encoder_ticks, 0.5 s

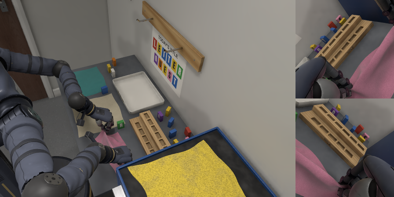R joints 21 110 -63 140 18 -35 87, 334 -389 88, 0 0 -100, 100 -8 0, 0, tips 15 40 123, 21 52 126, 3 47 125, -13 47 122, -27 49 109. L joints 60 -6 -87 102 27 -88 68, 375 -198 88, 0 0 -100, -84 54 0, 0, tips 14 -43 125, 22 -52 126, 5 -52 126, -12 -47 122, -28 -49 109. Torso joints 633. Base. Camera 72 -828 1011, 46 52 -72, 77 -64 4
2289,3299,1335,3643,2255,1650,3040,0,15,40,123,21,52,126,3,47,125,-13,47,122,-27,49,109,2729,1983,1060,3210,2351,1043,2827,0,14,-43,125,22,-52,126,5,-52,126,-12,-47,122,-28,-49,109,633,0,0,2048

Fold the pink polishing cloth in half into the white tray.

2278,3394,1419,3675,2382,1691,2998,0,21,79,101,18,26,113,6,36,119,-13,47,122,-28,49,109,2847,1976,1056,3232,2461,1034,2881,0,21,-85,99,18,-27,113,5,-38,119,-12,-48,122,-27,-50,110,633,0,0,2048
